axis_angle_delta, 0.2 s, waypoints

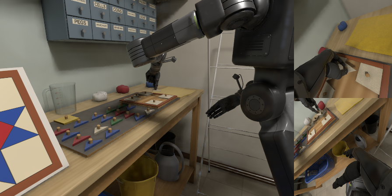R 255 -9 -9, -21 87 -45, 91 0 -42, 96, tips 15 -12 123, 21 106 124, 4 106 125, -13 107 122, -28 104 102. L 587 178 84, -1 -1 -100, -99 13 0, 1, tips 16 -36 125, 16 -60 126, 7 -43 69, -10 -41 61, -22 -40 55. Base. Camera -390 665 305, 88 -39 -26, -41 -91 -1

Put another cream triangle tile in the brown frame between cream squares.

right position: 0.0 0.0 0.0
left position: 1.7 -1.2 -1.6; rotation: 0.34 -0.23 0.91 1.6; gripper: 0.0; thumb: 0.1 -0.5 -0.1; index: 0.1 0.5 -0.1; middle: 0.0 0.0 0.0; ring: 0.1 0.1 0.1; little: 0.0 0.0 0.0
base: 0.0 0.0 0.0
